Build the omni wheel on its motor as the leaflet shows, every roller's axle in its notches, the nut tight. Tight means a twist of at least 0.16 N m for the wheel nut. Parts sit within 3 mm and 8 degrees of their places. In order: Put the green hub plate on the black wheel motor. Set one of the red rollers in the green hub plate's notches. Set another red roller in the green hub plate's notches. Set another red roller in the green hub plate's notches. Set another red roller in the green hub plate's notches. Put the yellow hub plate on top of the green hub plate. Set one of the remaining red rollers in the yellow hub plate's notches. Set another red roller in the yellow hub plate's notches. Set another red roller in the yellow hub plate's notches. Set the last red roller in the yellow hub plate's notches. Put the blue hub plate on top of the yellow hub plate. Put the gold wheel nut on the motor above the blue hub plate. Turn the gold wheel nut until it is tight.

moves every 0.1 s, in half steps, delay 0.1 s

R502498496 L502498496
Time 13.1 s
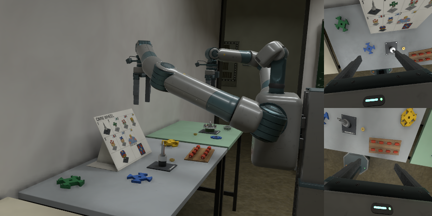C507 R571540717500600500536500593128e655481729 L475539646500600500535500594128e501503570

B502499495
B509496483
B518491466
B526487450
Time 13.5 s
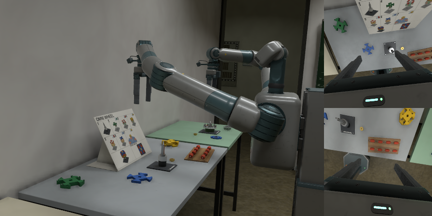C507 R574539720500600500538500592128e657481729 L476539651500600500538500592128e500503574

B531483438
R501500504 B535481431
B536480429
B534481431
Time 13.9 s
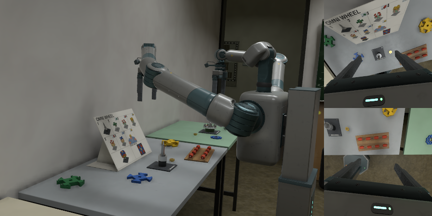C507 R590540741500600500554500584128e672481733 L482540691500600500554500584128e492503607

B530483438
B524487450
B517491465
B508496483
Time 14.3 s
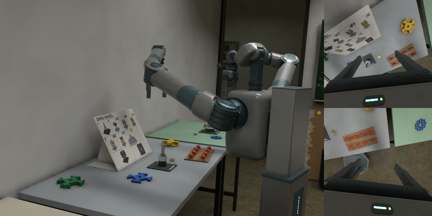C507 R609540756500600499567500574128e691481735 L494540724500600499567501574128e490503642

hold
hold
hold
hold
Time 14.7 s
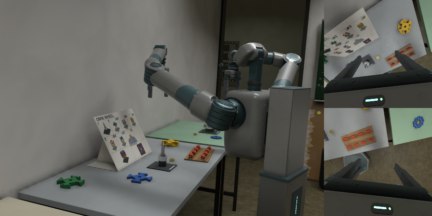C507 R611539755500600500569500573128e693481734 L495539726500600500569500573128e490503647

hold
hold
hold
hold
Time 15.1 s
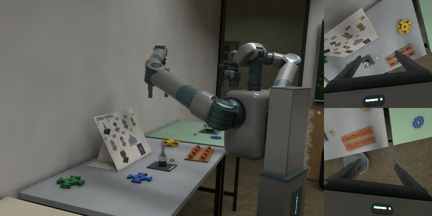C507 R611540757500600500569500573128e693481735 L496540727500600500569500573128e491503648

R500498496 L500498496 E506501
E527507
E557514
E582521
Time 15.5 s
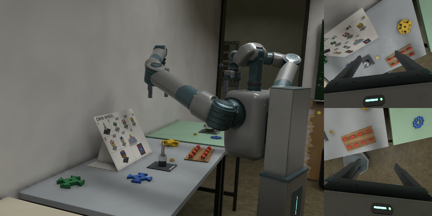C507 R611540756500600500569500573128e693481735 L496540727500600500569500573128e491503647

E589522
E572518
hold
hold
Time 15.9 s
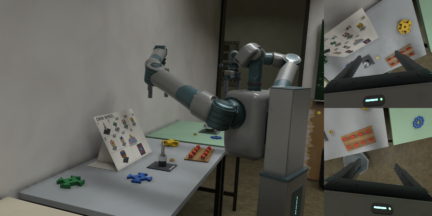C507 R611540756500600500569500573128e693481735 L496540727500600500569500573128e491503647

hold
hold
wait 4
R502498496500502500500
R503498498500504500500
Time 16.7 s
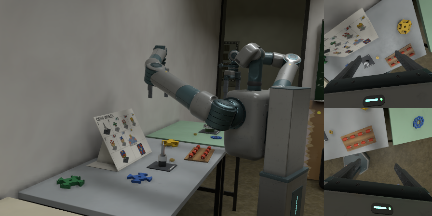C507 R611540756500600500569500573128e693481735 L496540727500600500569500573128e491503647

R507498500500506500500
R511498502501508502500
R515500504500512503500
R520502503500516503500e515508494
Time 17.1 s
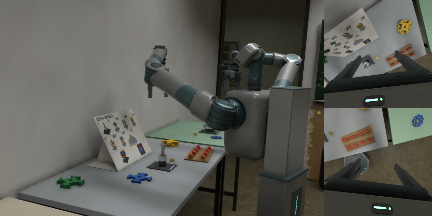C507 R612540757500600500571500570128e694482734 L495540727500600500569500573128e491503647

R522502503500520503500e517506493
R524502505500522503500e518508491
R526504505500524503500e522514493
R529506506498526504500e525518494
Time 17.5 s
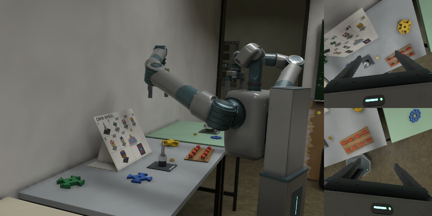C507 R616541758498600499579502561128e699484733 L496539727500600500569500573128e491503647

R530508507498528504500e527520493
R532510506496530505500e528522491
R532514506496534505500e530526493
R534514505496536505500e531528492
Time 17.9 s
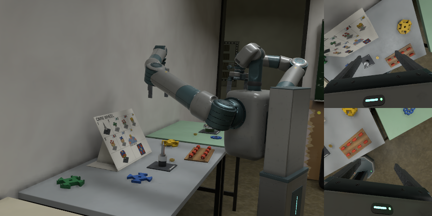C507 R622543760494600498588506546128e705489731 L496540727500600500569500573128e491503648

R534518505495538504500e531530495
R534520505494538505500e531534495
R532524503492540506500e531538495
R530526503490540507500
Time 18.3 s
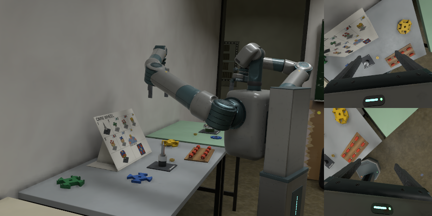C507 R627546761491600497596509528128e710493730 L496539727500600500569500573128e491503647

R527530503489542506500
R524532502489542506500e524546499
R520534500488542504500e524550502
R516536498488542504500e521554505
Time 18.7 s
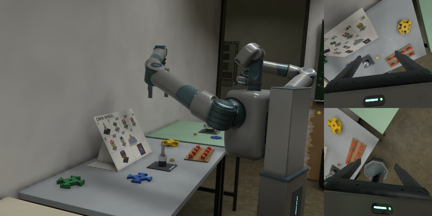C507 R632551762486599493599515502128e716501729 L496540727500600500569500573128e491503647

R512538496486542505500e518556507
R506542495485542503500e514558509
R501542494484540505500e509560513
R492542493482540503500e504564519
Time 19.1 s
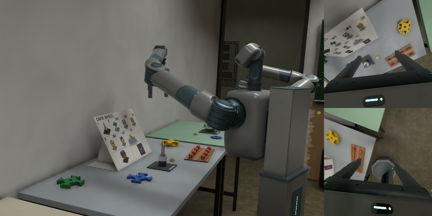C507 R634558763480597490596517476128e720511729 L496540727500600500569500573128e491503647

R487542492484538502500e499566523
R483542490483538500500e493562525
R477540489482536499500e490562527
R473538490482536499500e484558529
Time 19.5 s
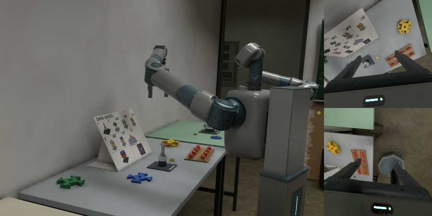C507 R632566762476596485587515452128e721521731 L496540727500600500569500573128e490503647

R467534489483534497500e479556533
R463534487483534497500e477552532
R459530485484532495500e472548536
R457528485485532493500e467540537
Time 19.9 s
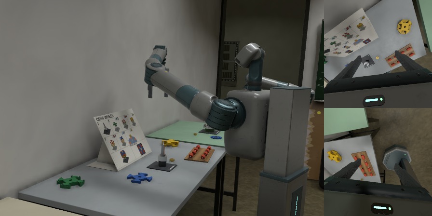C507 R626574760473594479573506432128e717532737 L496540727500600500569500573128e491503647

R455524486486530491500e463534537
R454520484486528491500
R454518484487528489500
R455514486490528490500e459518535
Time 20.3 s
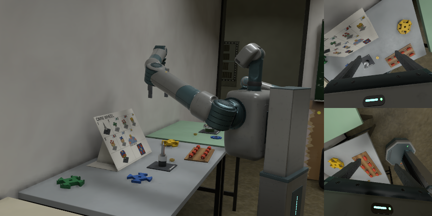C507 R619578758473593476561497421128e713536742 L495540727500600500569500573128e491503647

R455512486492528489500e458510534 Le504498505
R455508486493526488500e457502532 Le505498504
R455504486495526486500e452498533
R453502487495530484500e449490535 Le508500507
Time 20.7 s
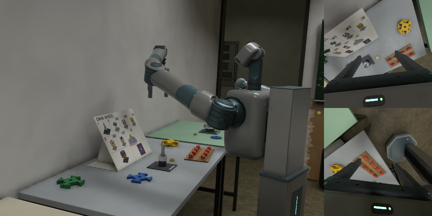C507 R612581757475594475547489413128e706539747 L495540727500600500569500573128e490503647

R456498488498530484500e449484532
R466498490499526486500e456482525
R470494493502524486500e458480524
R472494493502526486500e461476521
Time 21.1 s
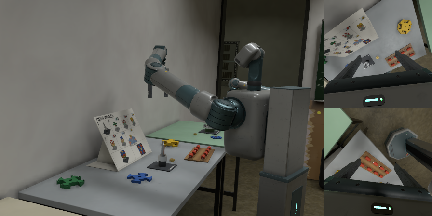C507 R604581755480595477531483406128e698536752 L495540727500600500569500573128e491502647

R475492496504526485500e458470521
R478490497505526486500e463470517
R482490499505524486500e468464514
R484488499506524488500e471468511
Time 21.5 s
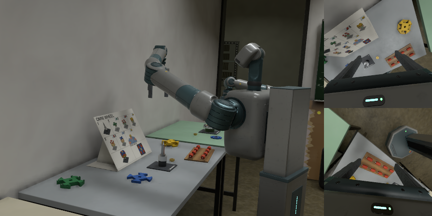C507 R600580755486597481514483402128e692532756 L496539727500600500569500573128e491502647

R487488499506522488500e468466511
R490486500509522488500e472466509
R492486503509522488500e475462506
R495486504510522490500e478466504
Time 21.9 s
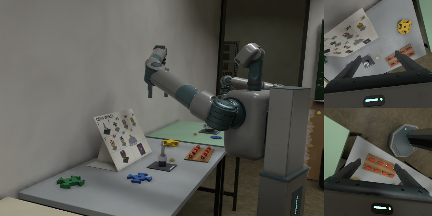C507 R597579755491599486499486401128e687526757 L496540727500600500569500573128e491502647

R496486505508520491500e480466503
R498488504508518491500e482472503
R498486504507518492500e484472502
R500488503508516494500e487472499
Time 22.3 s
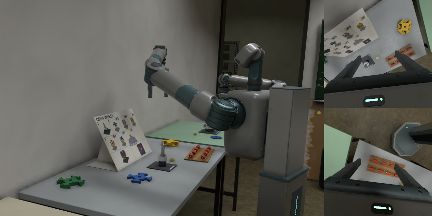C507 R597577756495600492486492401128e684520758 L496539727500600500569500573128e491502647

R501488504508516494500e489472498
R502488503506514495500e489476498
R502490503505512496500e492482499
R501490502505510496500e490484500
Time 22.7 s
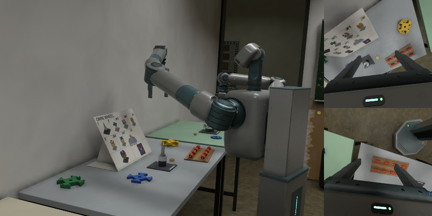C507 R597575758498600497476497403128e682515757 L496540727500600500569500573128e491503647

R501492502505508496500e493486500
Re493490500
R502496499502504499500
hold
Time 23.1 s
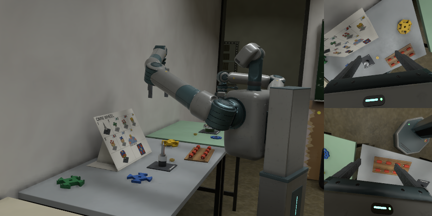C507 R597574758500600499471499404128e682513757 L496540727500600500569500573128e491502647

hold
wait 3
R501496494
R501494494
R501494494
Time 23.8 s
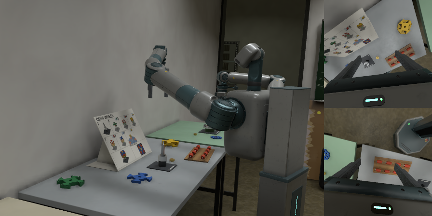C507 R597574758500600500470500405128e682513757 L496540727500600500569500573128e491503647

hold
hold
R494500489 L498500487500498500500
R490506480 L497502475500496500500e483500483
